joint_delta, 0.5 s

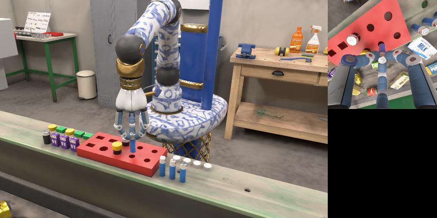R joints -37 27 -19 85 9 70 -26, 511 196 111, -1 -1 -100, 73 69 -1, 13, tips 0 -15 145, 13 7 145, -12 7 145. Torso joints 496. Base. Camera 1004 664 492, -74 -54 -40, -59 80 2

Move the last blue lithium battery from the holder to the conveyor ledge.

R430545528345495608617487t500508497i488494493m512494493 B500500500
